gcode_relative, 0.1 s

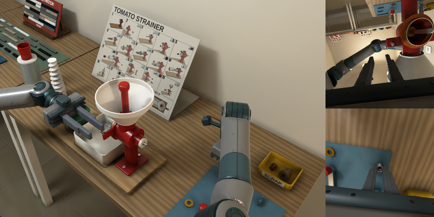R 750 -227 30, 0 0 -100, 100 -1 0, 17. L 488 80 218, -1 -100 0, 100 -1 0, 35. Base. Camera 93 -508 888, 58 49 -65, 65 -76 2

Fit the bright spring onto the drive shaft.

T1 G91 G1 X0.0 Y0.0 Z0.0 A0.0 B0.0 C0.0 S0.0
